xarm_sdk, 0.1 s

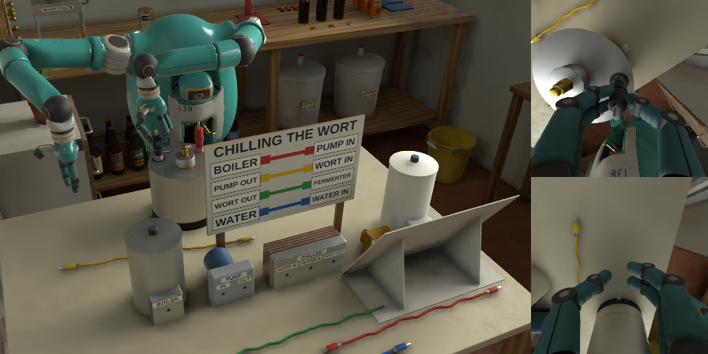R 391 -454 973, 0 0 -100, -100 -9 0, 21, tips 0 -20 146, 12 19 147, -12 18 146. L 344 -196 1040, -2 5 -100, -64 -76 -2, 14, tips 0 16 144, 12 -15 146, -12 -16 146. Base. Camera 1815 -509 1877, -76 35 -55, 40 91 2
right.set_servo_cartesian([391.1, -453.6, 973.1, 180.0, 0.2, -84.8])
right.set_gripper_position(142)
right.move_thumb(0.0, -19.9, 145.5)
right.move_index(11.5, 18.5, 147.0)
right.move_middle(-11.5, 18.1, 146.2)
left.set_servo_cartesian([343.7, -196.2, 1039.8, -178.7, 2.7, -40.0])
left.set_gripper_position(96)
left.move_thumb(0.0, 15.9, 144.2)
left.move_index(11.5, -15.1, 145.7)
left.move_middle(-11.5, -15.9, 145.6)
base.move(0.0, 0.0, 0.0)

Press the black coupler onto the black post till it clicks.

right.set_servo_cartesian([391.3, -453.5, 973.5, 180.0, 0.2, -84.8])
right.set_gripper_position(143)
right.move_thumb(0.0, -20.1, 145.5)
right.move_index(11.5, 18.6, 146.9)
right.move_middle(-11.5, 18.2, 146.2)
left.set_servo_cartesian([343.7, -196.1, 1040.9, -178.8, 2.7, -40.0])
left.set_gripper_position(3)
left.move_thumb(0.0, -3.7, 134.9)
left.move_index(11.5, 1.1, 139.5)
left.move_middle(-11.5, -0.7, 139.7)
base.move(0.0, 0.1, 0.0)
